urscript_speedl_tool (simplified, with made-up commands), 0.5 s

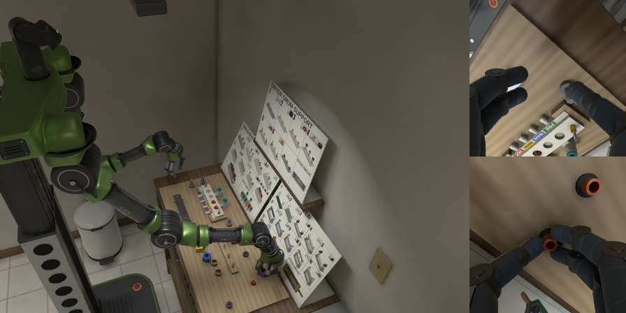R 174 1320 836, -12 99 3, -97 -12 22, 5, tips 0 -12 145, 12 12 146, -12 9 147. L -243 1229 1333, 0 100 0, 54 0 84, 39, tips 0 29 146, 12 -27 146, -12 -27 146. Base. Camera 1353, 2 65 76, 100 -4 0

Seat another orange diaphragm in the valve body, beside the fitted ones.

right: speedl(in_tool([-0.104, 0.103, -0.074, 0.00, 0.00, 0.00]), a=5)
right: rq_move(254)
right: set_thumb([0.000, 0.002, -0.002])
right: set_index([0.000, 0.000, 0.000])
right: set_middle([0.000, 0.000, 0.000])
left: speedl(in_tool([0.000, 0.000, 0.000, 0.00, 0.00, 0.00]), a=5)
left: rq_move(176)
left: set_thumb([0.000, 0.000, 0.000])
left: set_index([0.000, 0.000, 0.000])
left: set_middle([0.000, 0.000, 0.000])
set_base([0.000, 0.000, 0.000])
